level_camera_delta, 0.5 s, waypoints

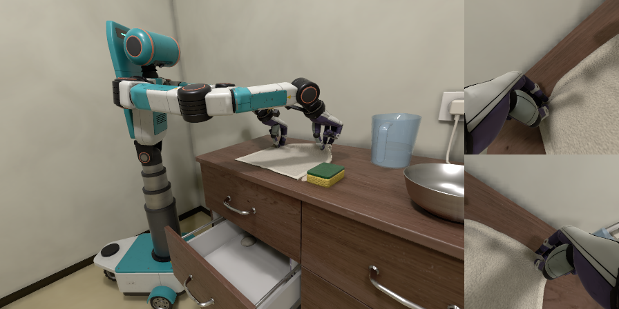R 299 231 755, 1 100 0, 89 -1 45, 1, tips 16 41 121, 24 58 122, 6 57 122, -8 28 64, -17 31 57. L 177 260 918, 0 100 0, -78 0 -63, 4, tips 17 -41 119, 23 -59 122, 6 -60 121, -8 -28 64, -17 -31 56. Camera 1097, -2 30 95, 100 8 0

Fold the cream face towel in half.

R500500500500500500499t500509497i499494498m500495498r500500498l501500502 L492473494500500500496t500494498i500504499m500503499r500500498l501500501
